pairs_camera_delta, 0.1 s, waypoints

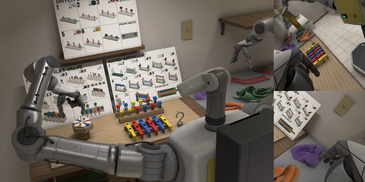R 528 -139 1563, 8 90 42, -46 -34 82, 104, tips 9 -10 133, 25 112 135, 7 113 135, -11 113 131. L -272 95 1316, 8 90 42, -96 19 -23, 42, tips 12 -11 134, 16 -91 135, 7 -47 80, -11 -43 71. Base. Camera 826, -8 -90 -42

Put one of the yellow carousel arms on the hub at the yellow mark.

R: position x=+0 y=-1 z=+0 thumb thumb_x=+0 thumb_y=+0 thumb_z=+0 | L: position x=-14 y=+89 z=+47 rotation rx=+1.4 ry=+14.3 rz=+6.9 grip=-1 thumb thumb_x=+0 thumb_y=+0 thumb_z=+0 index index_x=+0 index_y=+0 index_z=+0 middle middle_x=-1 middle_y=+0 middle_z=+0 ring ring_x=-1 ring_y=+0 ring_z=+0 | base forward=+0 left=+0 turn_left=+0.0
